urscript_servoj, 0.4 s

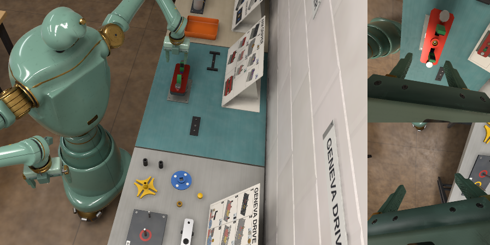R joints 138 73 -111 122 -115 124 -135, 370 -344 278, 0 0 -100, 65 76 0, 110. L joints 46 112 -33 132 139 -101 0, 289 427 229, 1 0 -100, 85 52 1, 70. Torso joints 332. Base. Camera 1026 -502 1407, -34 47 -82, 78 63 4
servoj([2.4011, 1.2827, -1.9331, 2.1225, -2.0007, 2.1685, -2.3554]) # right
rq_move(0) # right
servoj([0.7975, 1.9587, -0.5765, 2.3035, 2.4173, -1.7587, 0.0078]) # left
rq_move(92) # left
set_torso([0.332])
set_base([0.000, 0.000, 0.0000])

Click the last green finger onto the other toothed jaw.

servoj([0.7895, 1.9538, -0.5607, 2.3061, 2.4267, -1.7629, 0.0180]) # left
set_base([0.000, 0.000, 0.0002])
